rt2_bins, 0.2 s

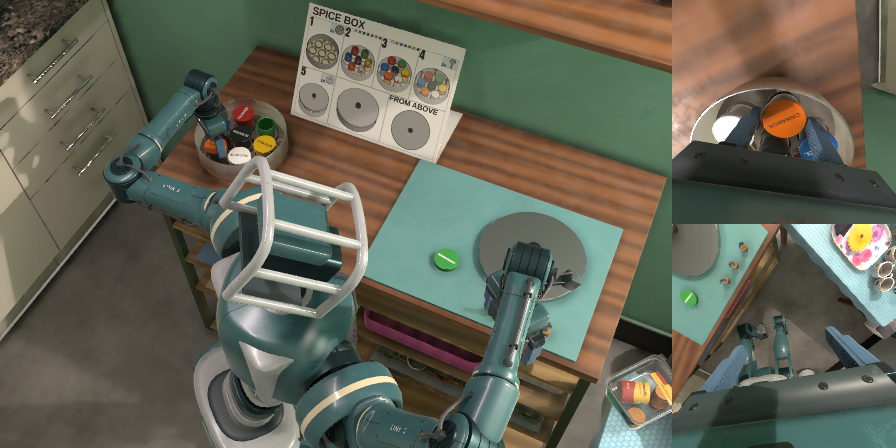R 351 -225 1132, 0 0 -100, 0 -100 0, 110. L 92 661 860, 0 0 -100, -8 100 0, 64. Base. Camera -147 -690 2348, 22 54 -81, 90 -43 -4

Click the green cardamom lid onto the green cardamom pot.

0 128 128 128 128 128 128 0 129 127 143 128 128 128 107 128 128 128
